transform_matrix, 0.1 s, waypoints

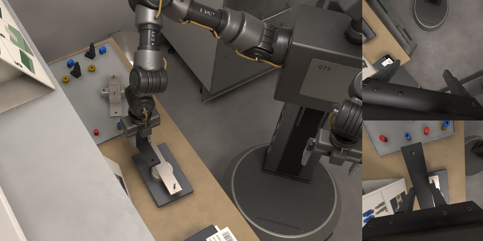R 379 -548 117, 0 0 -100, -69 72 0, 39. L 457 -20 342, 0 0 -100, 0 100 0, 110. Base. Camera 1225 -267 1502, -56 -11 -82, -25 97 5
right matrix: -0.720 -0.694 -0.002 0.379 -0.694 0.720 -0.004 -0.548 0.004 -0.001 -1.000 0.117; gripper: 0.039
left matrix: -1.000 0.000 0.000 0.457 0.000 1.000 0.002 -0.020 0.000 0.002 -1.000 0.342; gripper: 0.110
base: 0.000 0.000 0.000

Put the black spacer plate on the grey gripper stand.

right matrix: -0.673 -0.740 0.005 0.394 -0.740 0.673 -0.001 -0.520 -0.003 -0.004 -1.000 0.122; gripper: 0.028
left matrix: -1.000 0.000 0.000 0.457 0.000 1.000 0.000 -0.019 0.000 0.000 -1.000 0.342
